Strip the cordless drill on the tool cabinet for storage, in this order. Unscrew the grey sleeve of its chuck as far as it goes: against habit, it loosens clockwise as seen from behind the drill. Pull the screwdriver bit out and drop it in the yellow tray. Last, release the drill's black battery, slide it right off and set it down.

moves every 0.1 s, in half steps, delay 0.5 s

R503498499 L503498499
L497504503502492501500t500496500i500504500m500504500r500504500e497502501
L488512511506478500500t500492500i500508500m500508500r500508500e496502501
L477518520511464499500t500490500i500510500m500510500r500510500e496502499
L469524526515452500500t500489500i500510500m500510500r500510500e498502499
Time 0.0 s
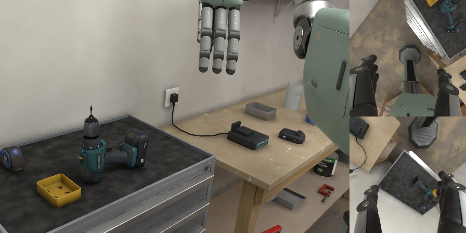C521 R524536511500600500504500400126t500425645i523574647m500574647r477574647e590465550 L518533412501600500497500600126t500576645i523426647m500426647r477426647e556463347

L467528529517448499500t500491500i500510500m500510500r500510500e489512496
L467528531517446499500t500492500i500510500m500511500r500511500e471524491
R503498497 L466528529516444501500t500494500i500511500m500511500r500511500
L467528529516446501500t500494500i500511500m500511500r500511500
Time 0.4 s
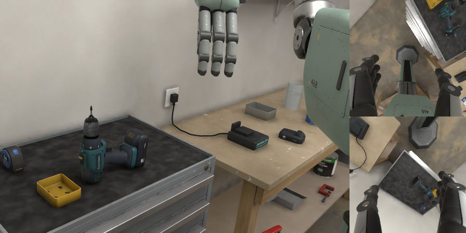C521 R524536511500600500504500400126t500425645i523574647m500574647r477574647e590465550 L514536415501600505477495597114t500567645i523435647m500435647r477435647e556463347

L467528529517446499500t500493500i500504500m500504500r500504500
L467526531517446499500t500492499i500504500m500504500r500504500
L467528531516446501500t500492499i500503500m500503500r500503500
L469528530516446501500t500499500
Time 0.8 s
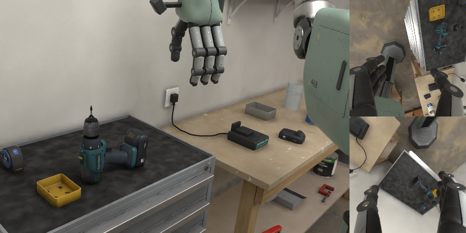C521 R524536511500600500504500400126t500425645i523574647m500574647r477574647e590465550 L506543423496599516439485578092t500558646i523448647m500448647r477448647e551467346

L469526532517446499500t500487500i500510500m500510500r500510500
L467526531517446499500t500499500i500501500m500501500r500501500e475524513
L467528531516446501500t500497500
L469528532516446501500
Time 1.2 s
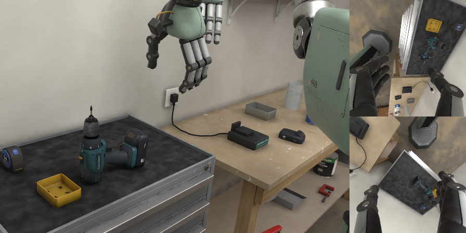C521 R524536511500600500504500400126t500425645i523574647m500574647r477574647e590465550 L498550431488596525413478545079t500550645i523453647m500454647r477454647e543475345

L469528532515446499500
L467528531515446499500
L467528531516446501500
L469528532516446501500
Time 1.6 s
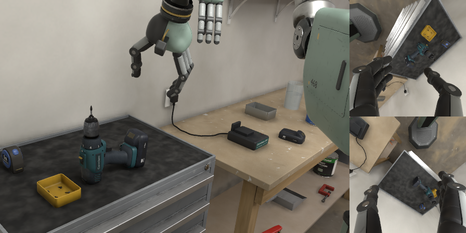C521 R524536511500600500504500400126t500425645i523574647m500574647r477574647e590465550 L491555437479593529403476508072t500547645i523457647m500457647r477457647e537481348

L468528534516446501500e476518549
L468528534516446501500e479516554
L469528532517446499500
L469526532515446499500
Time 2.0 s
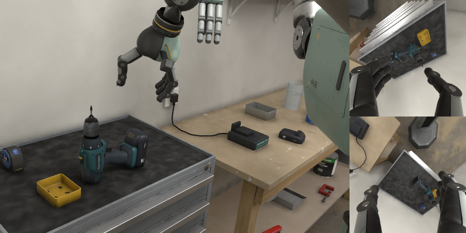C521 R524536511500600500504500400126t500425645i523574647m500574647r477574647e590465550 L483562445468590529408478466074t500547645i523455647m500455647r477455647e531486354

L466528533515444500500
L466528533516446501500
L471526531515450500500
L476520524513458500500
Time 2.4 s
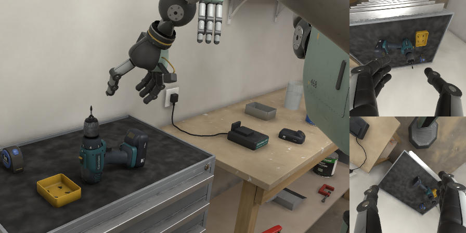C521 R524536511500600500504500400126t500425645i523574647m500574647r477574647e590465550 L475568453457587524430485430074t500547645i523455647m500455647r477455647e526490366

L481516519510466501500
L488512513508474501500
L494506506504486501500
L498500499502494501500
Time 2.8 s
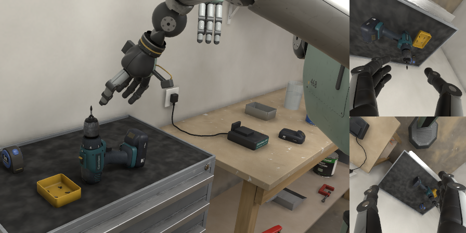C521 R523536511500600500504500400126t500425645i523574647m500574647r477574647e590465550 L466575461450585513468495405074t500547645i523455647m500455647r477455647e522496381

hold
L503498497
hold
hold
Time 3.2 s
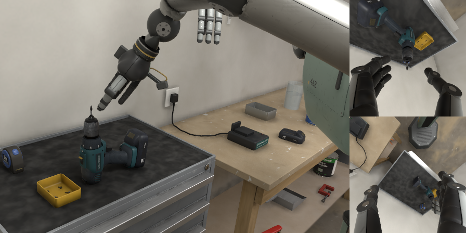C521 R524536511500600500504500400126t500425645i523574647m500574647r477574647e590465550 L463578464448585509483500401074t500547645i523455647m500455647r477455647e522500389

hold
L505498497
hold
L506496496
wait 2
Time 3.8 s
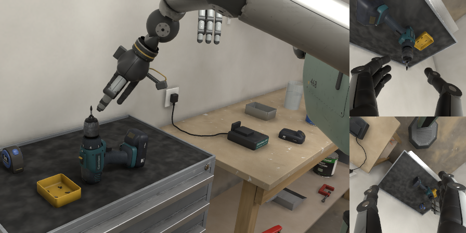C521 R524536511500600500504500400126t500425645i523574647m500574647r477574647e590465550 L463578464448585509484500401074t500547645i523455647m500455647r477455647e522500389

L492514499i500502500m500502500r500502500
L482530503t500496500i500505500m500505500r500505500e497516516
L473544504
L469550505i500505500m500505500r500505500
L472550504t500496500i500505500m500505500r500505500
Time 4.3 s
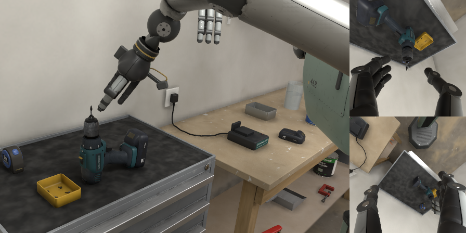C521 R524536511500600500504500400126t500425645i523574647m500574647r477574647e590465550 L464578464448585509484500401074t500547645i523455647m500455647r477455647e522500389

L474546502t500496500i500505500m500505500r500505500
L480536502t500496500i500505500m500505500r500505500
L487524500t500495500i500505500m500505500r500505500
L496510499t500495500i500505500m500505500r500505500
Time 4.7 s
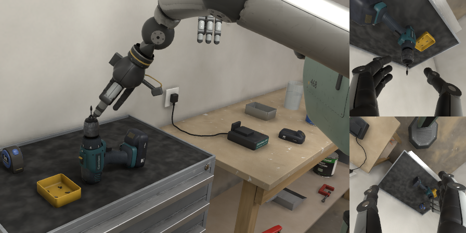C521 R524536511500600500504500400126t500425645i523574647m500574647r477574647e590465550 L459585465448585508484500401067t500544645i523459647m500459647r477459647e521505392

L501502498t500495500i500505500m500505500r500505500
Lt500495500i500505500m500505500r500505500
Lt500495500i500506500m500506500r500506500
Lt500494500i500506500m500506500r500506500
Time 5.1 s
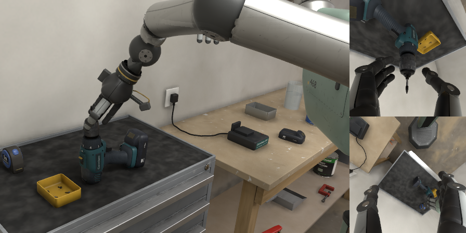C521 R523536511500600500504500400126t500425645i523574647m500574647r477574647e590465550 L453595466448585508484500401058t500540645i523464647m500465647r477465647e520512395

Lt500494500i500506500m500506500r500506500
Lt500494500i500506500m500506500r500506500
Lt500494500i500506500m500500499r500506500
Lt500499500i500506500r500506500
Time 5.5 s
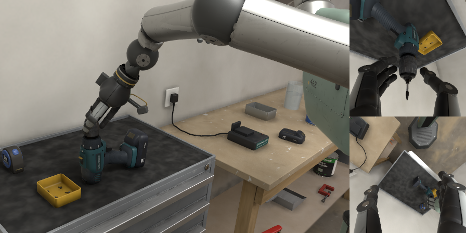C521 R524536511500600500504500400126t500425645i523574647m500574647r477574647e590465550 L452596466448585509484500401047t500535645i523470647m500470647r477470647e519512395

Lt500499499i500506499m500500499r500506499
Li500501500r500506500
Lm500501500r500505500
Lr500505500
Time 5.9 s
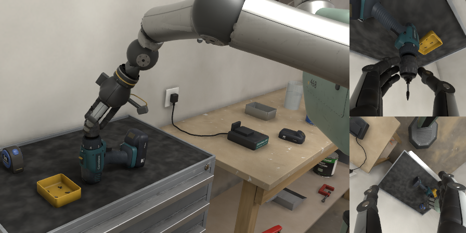C521 R524536511500600500504500400126t500425645i523574647m500574647r477574647e590465550 L452596466448585509484500401037t500529646i523478647m500474647r477478647e519512395

Lr500505500
Lr500505500
Lr500505500
Lr500506500
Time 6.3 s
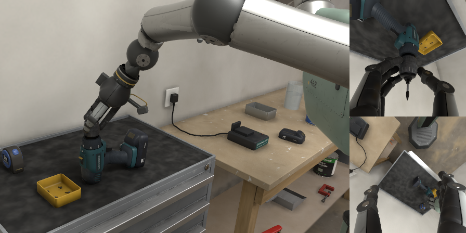C521 R524536511500600500504500400126t500425645i523574647m500574647r477574647e590465550 L452596466448585509484500401039t500530645i523480647m500473647r477484647e519512395

Lt500493498i500505498m500503499r500503498
Lt500480493i500511496m500510497r500508495
Lt500470488i500517494m500516496r500513493
Lm500515496
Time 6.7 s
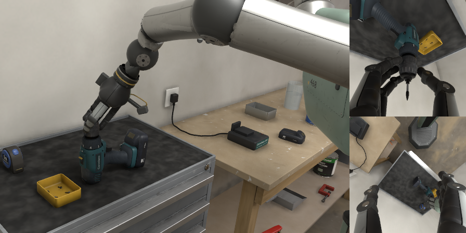C521 R524536511500600500504500400126t500425645i523574647m500574647r477574647e590465550 L452596466448585509484500401039t500530645i523479647m500473647r477489647e519512395

Lt500477492i500513496m500512497r500509496
hold
L504496499499500502500
L504498499
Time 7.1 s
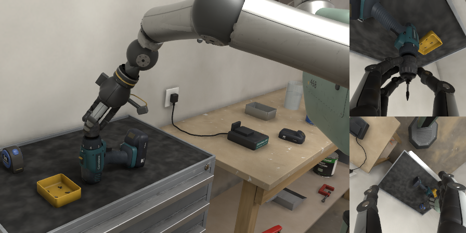C521 R523536511500600500504500400126t500425645i523574647m500574647r477574647e590465550 L452596466448585509484500401035t500527644i523481646m500475646r477492646e519512395

L506504502
L508510502
L508514502t500474490i500515495m500514496r500510495
L510516503498504499500t500471488i500517494m500516495r500512494
L510518503498510499500t500468486i500518494m500517495r500513494
L508518502501518498500
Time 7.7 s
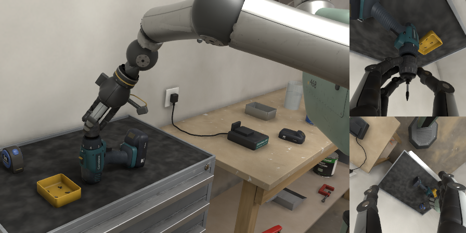C521 R524536511500600500504500400126t500425645i523574647m500574647r477574647e590465550 L452596466448585509484500401034t500527644i523481646m500475646r477493646e519512395

L508518502499528497500r500513494
L510518503498536499500
L510516501498538499500
L510516501498538499500i500519493r500509496
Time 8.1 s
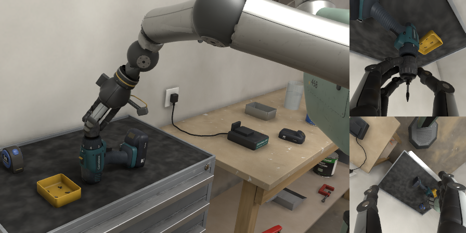C521 R524536511500600500504500400126t500425645i523574647m500574647r477574647e590465550 L452597466447584510481500402034t500527644i523481646m500475646r477494645e519513394

L508516501498538499500
L510518501498538499500i500521492r500506497
L510520501498540499500
L510520501498540499500i500519493r500509495
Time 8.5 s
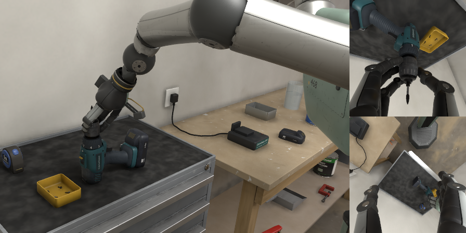C521 R524536511500600500503500400126t500425645i523574647m500574647r477574647e590465550 L452597466452585524456500410033t500526644i523480647m500476646r477498644e518512387

L510520501498538499500
L510522501498538499500
L510522501498540499500
L510522501498540499500
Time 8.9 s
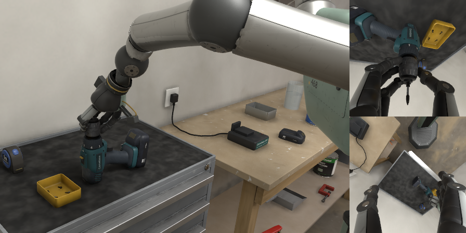C521 R524536511500600500504500400126t500425645i523574647m500574647r477574647e590465550 L453598467459584534437500423033t500526644i523480646m500476646r477498644e517512380

L510522503498538499500
L510524503496536499500
L510524501496538499500
L510524501498538499500
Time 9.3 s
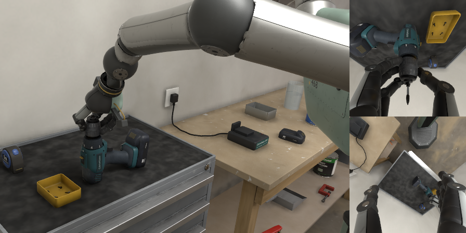C521 R524536511500600500504500400126t500425645i523574647m500574647r477574647e590465550 L453598466471584545416500446033t500526644i523480646m500476646r477498643e517513376

L510524503498538499500
L510524503498538499500
L510524503498538499500
L510524501498538499500
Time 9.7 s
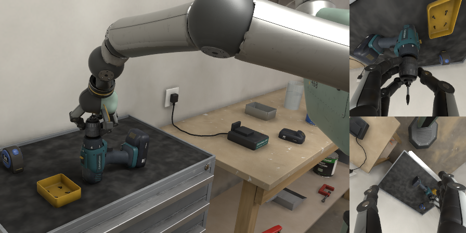C521 R524536511500600500504500400126t500425645i523574647m500574647r477574647e590465550 L453598466482585550406499467033t500526644i523480646m500476646r477499643e517513377

L510526501498538499500
L510524503498534499500
L510524503498528499500
L510524503499520497500
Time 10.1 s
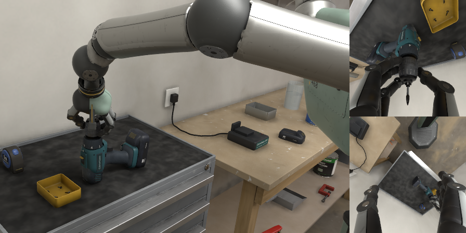C521 R524536511500600500504500400126t500425645i523574647m500574647r477574647e590465550 L453598466496585553400499493033t500526644i523480646m500476646r477499643e517515382

hold
hold
L512524502
hold
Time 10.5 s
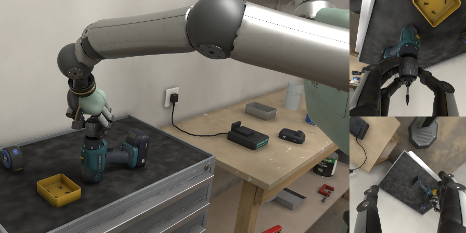C521 R524536511500600500504500400126t500425645i523574647m500574647r477574647e590465550 L453598466508585552401499517033t500526644i523480646m500476646r477499643e517517389

L510520501t500484494i500510497m500508498r500504498
L506510500t500501500i500501500m500501500r500501500
L503502497i500499500m500499500r500499500
L501498496
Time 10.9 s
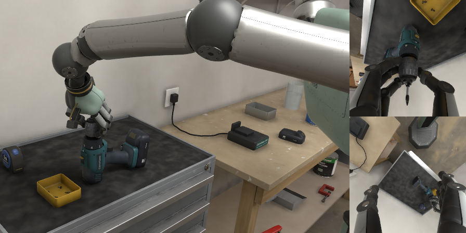C521 R524536511500600500504500400126t500425645i523574647m500574647r477574647e590465550 L453598466510585552402499521033t500526644i523480646m500476646r477499643e518518391

L502496494t500499500i500499500m500499500r500498500
L504494493t500500499i500499500m500499500r500498500
Lt500504500i500495500m500495500r500494501
Lt500510500i500488499m500490500r500482502
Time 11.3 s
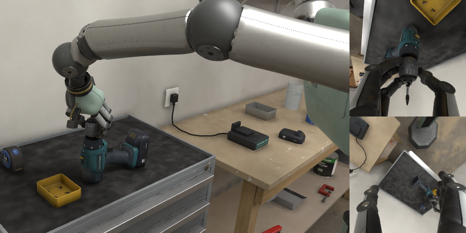C521 R523537511500600500503500400126t500425645i523574647m500574647r477574647e590465550 L453598467511585551402500521036t500529644i523479647m500475646r477499643e518518392

L503496497500492500500t500512501i500486500m500489501r500475502
L503496497500476500500t500508501i500491500m500493501r500472502
L506496496500460500500t500503500m500498500r500481501
L506494494500446500500t500499500m500501500r500491501
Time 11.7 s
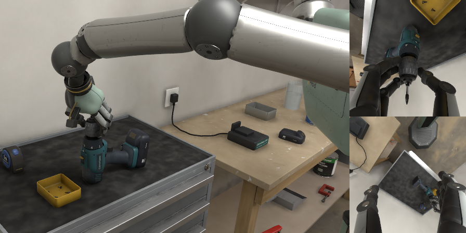C521 R524536511500600500504500400126t500425645i523574647m500574647r477574647e590465550 L453597466511585551402500521041t500530644i523476647m500472646r477494644e518517391

L506492494500440500500t500498500m500502500
L506492496500438500500t500498500
L505494497499436502500e502494475
L503496499499438502500
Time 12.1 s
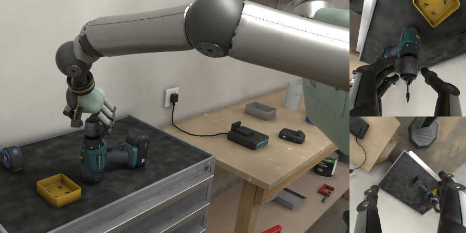C521 R523536511500600500504500400126t500425645i523574647m500574647r477574647e590465550 L453597466502585552400500504058t500539645i523465647m500463647r477468646e517515384

L504494501500436500500
L504496499500438500500e500498525
L504498499500438500500
L506498500500436500500
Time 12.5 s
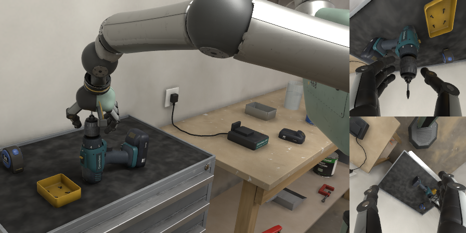C521 R524536511500600500504500400126t500425645i523574647m500574647r477574647e590465550 L453596465478585547409500458055t500538645i523465647m500465647r477465646e517513375

L506500500500440500500
L504500501499448502500
L504498501499458502500e507504557
L504498499500468500500
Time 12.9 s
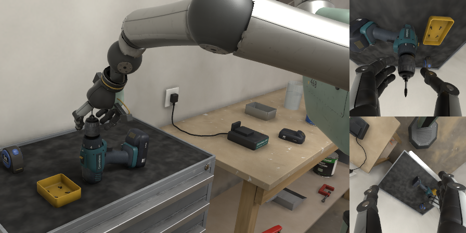C521 R524536511500600500504500400126t500425645i523574647m500574647r477574647e590465550 L453595465457585529444500417054t500537645i523465647m500465647r477465646e517512379

L503498497500480500500
hold
hold
hold
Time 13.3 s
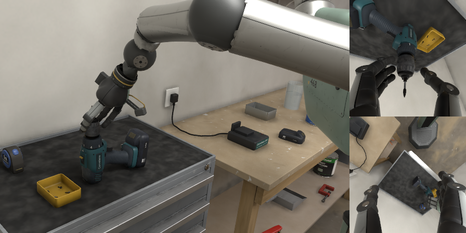C521 R524536511500600500504500400126t500425645i523574647m500574647r477574647e590465550 L453595465449585513474499403054t500537645i523465647m500465647r477465646e518513390

hold
L503502503t500497500i500503500m500503500r500503500
L504504506502498501500t500495500i500505500m500505500r500505500
L505504504m500505500
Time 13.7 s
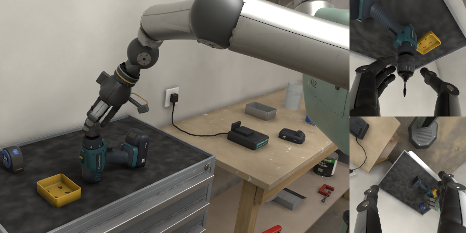C521 R524536511500600500504500400126t500425645i523574647m500574647r477574647e590465550 L453595465448585508483499401054t500537645i523465647m500465647r477465646e519513394

Lt500495500i500505500m500505500r500505500
Lt500495500i500505500m500505500r500505500
Li500505500m500505500r500505500
Lt500495500i500505500m500505500r500505500
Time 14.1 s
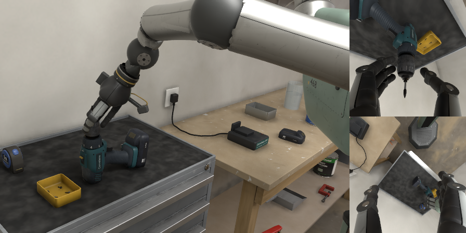C521 R524536511500600500504500400126t500425645i523574647m500574647r477574647e590465550 L453596466448585509484500401049t500535645i523468647m500468647r477468647e519514394

Lt500495500i500505500m500501500r500505500
Lt500495500i500505500m500499500r500505500
Lt500501500i500505500r500505500
Li500505500r500505500
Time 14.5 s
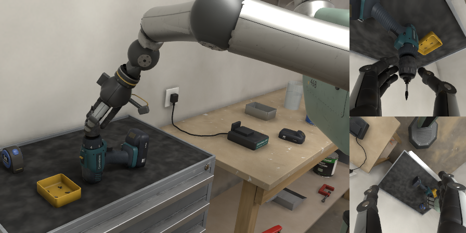C521 R524536511500600500504500400126t500425645i523574647m500574647r477574647e590465550 L453596466448585509484500401040t500530645i523473647m500473647r477473647e519514394

Li500502500r500505500
Li500499500r500505500
Li500499500r500505500
Lr500505500
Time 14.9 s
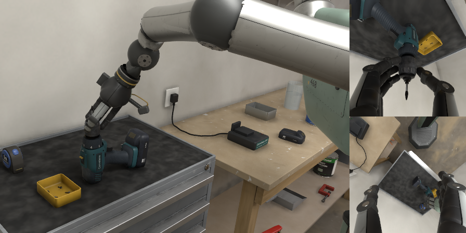C521 R524536511500600500504500400126t500425645i523574647m500574647r477574647e590465550 L453596466448585509484500401038t500528645i523478647m500471647r477478646e519514394

Lm500501500r500505500
Lr500505500
Lt500494499i500504499m500504499r500503499
Lt500483495i500509497m500509497r500507496
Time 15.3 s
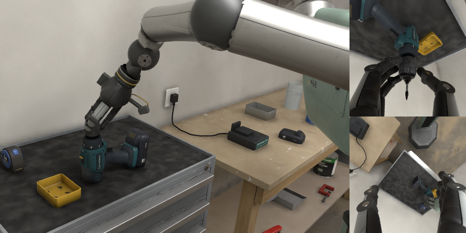C521 R524536511500600500504500400126t500425645i523574647m500574647r477574647e590465550 L453596466448585509484500401040t500529645i523479647m500472647r477484647e519514394

Lt500483495i500509497r500507496
Lt500482494i500509497m500509498r500508496
Lt500480493i500510497m500511497r500510496
Lt500478492i500511497m500512497r500511496
Lt500477491i500512496m500513496r500512495
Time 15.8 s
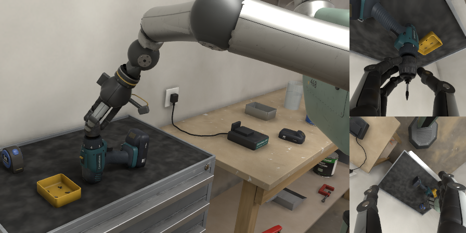C521 R524536511500600500504500400126t500425645i523574647m500574647r477574647e590465550 L453596466448585509484500401036t500527644i523481646m500474646r477488646e519514394

Lt500474489i500514495m500515496r500513494
Lt500471487i500516494m500517495r500515493
Lt500470486m500518495
hold
Li500517494
L505494497
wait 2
L503496499
L504500499
L506506500
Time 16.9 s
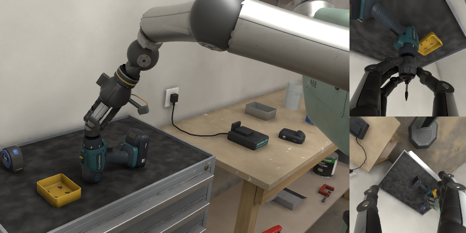C521 R523536511500600500504500400126t500425645i523574647m500574647r477574647e590465550 L453596466448585509484501401034t500526644i523481646m500474646r477489646e519514394

L508512501
L510516503
L510518503498508499500
L508518502498516499500
L508520502498524499500
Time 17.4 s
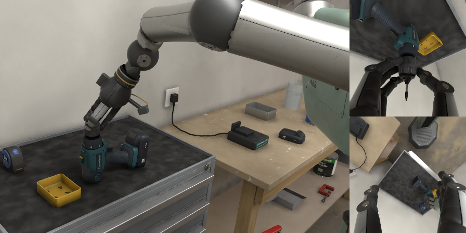C521 R524536511500600500504500400126t500425645i523574647m500574647r477574647e590465550 L453596466448585509484501401034t500526644i523481646m500474646r477489646e519515394

L508520502498532499500
L508520501499538497500
L508520501499540497500
L508520501498538499500
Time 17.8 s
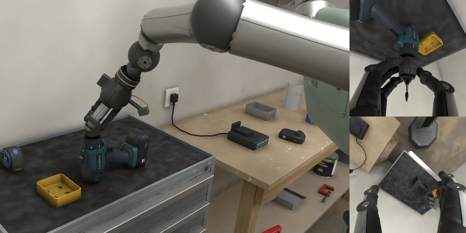C521 R524536511500600500504500400126t500425645i523574647m500574647r477574647e590465550 L453597466448584512478500403034t500526644i523481646m500474646r477489646e518515393

L508520501498538499500
L510520503497538497500
L510522503497538497500
L510522503498538499500
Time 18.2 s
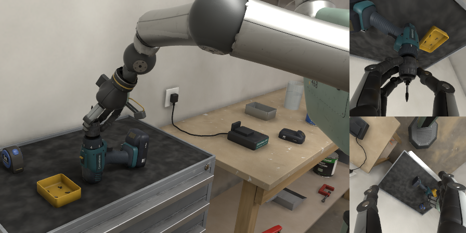C521 R524536511500600500504500400126t500425645i523574647m500574647r477574647e590465550 L453597466452584524456500410034t500526644i523481646m500475646r477489646e517514384

L510522501498540499500
L510522501499538497500
L508522502499538497500
L510524503498540499500
